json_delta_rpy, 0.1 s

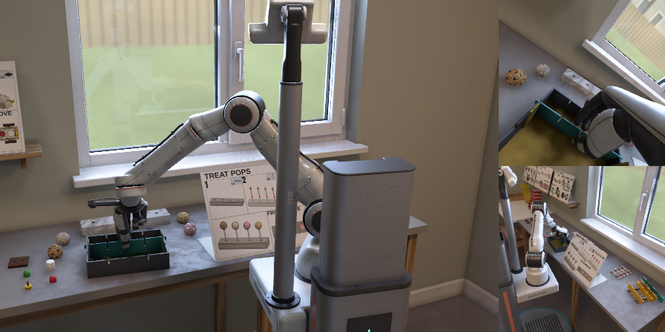R 453 539 52, 7 -1 -100, 100 3 7, 18, tips 21 47 177, 33 86 178, 9 86 178, -14 57 93, -31 57 82. Base. Camera -1197 548 832, 92 -24 -30, -25 -97 2

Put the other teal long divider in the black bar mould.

{"arm": {"position": {"x": 0.6, "y": -0.2, "z": 5.5}, "little": {"little_x": 0.9, "little_y": -1.0, "little_z": 1.5}}}
